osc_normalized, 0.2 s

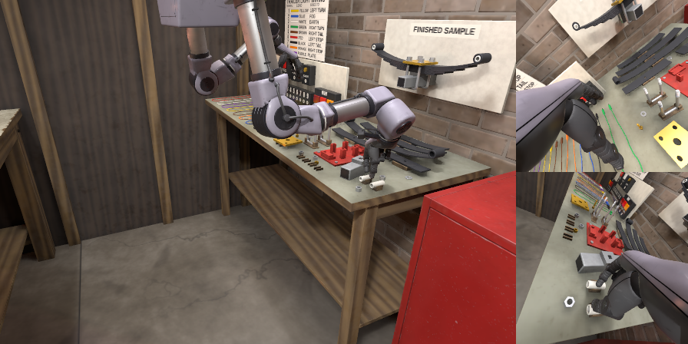R 430 -251 915, -1 0 -100, 47 88 0, 11, tips 15 28 124, 22 65 125, 5 44 67, -11 41 60, -27 38 54. L 440 298 1115, 0 0 -100, -100 0 0, 96, tips 15 12 123, 26 -105 124, 5 -106 125, -16 -106 122, -40 -102 103. Base. Camera -275 -989 1353, 37 83 -41, 91 -41 -1

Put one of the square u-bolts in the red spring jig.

[0.250, 0.059, 0.001, -0.010, -0.008, -0.422, 0.75, 0.000, 0.000, 0.000, 0.000, 0.000, 0.000, 0.000, -0.002, 0.019, 0.002, 0.002, 0.013, -0.003, -0.001, 0.014, 0.000, 0.000, 0.000, 0.000, 0.000, 0.000, -1.00, 0.000, 0.000, 0.000, 0.000, 0.000, 0.000, 0.000, 0.000, 0.000, 0.000, 0.000, 0.000, 0.000, 0.000, 0.000, 0.000, 0.000, 0.000]
